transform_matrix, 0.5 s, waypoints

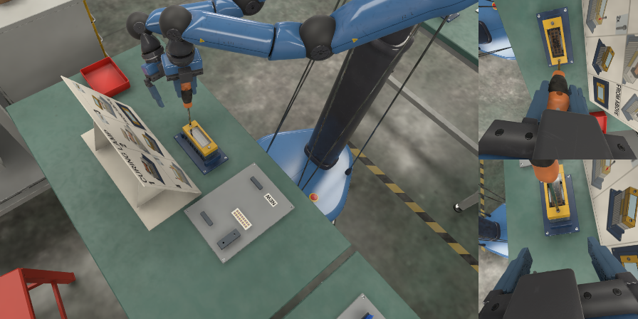R 512 -294 952, 0 57 -82, 100 0 0, 92. L 520 -202 1072, -1 0 -100, 92 -39 -1, 31. Base. Camera 844 347 1824, -35 -34 -88, -76 65 5
right matrix: 0.005 1.000 -0.003 0.512 0.819 -0.002 0.574 -0.294 0.574 -0.005 -0.819 0.952; gripper: 0.092
left matrix: 0.393 0.920 -0.011 0.520 0.920 -0.393 0.001 -0.202 -0.004 -0.011 -1.000 1.072; gripper: 0.031
base: 0.000 0.000 0.000

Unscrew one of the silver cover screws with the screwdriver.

left matrix: 0.393 0.920 -0.009 0.520 0.920 -0.393 -0.001 -0.202 -0.004 -0.007 -1.000 1.076; gripper: 0.000
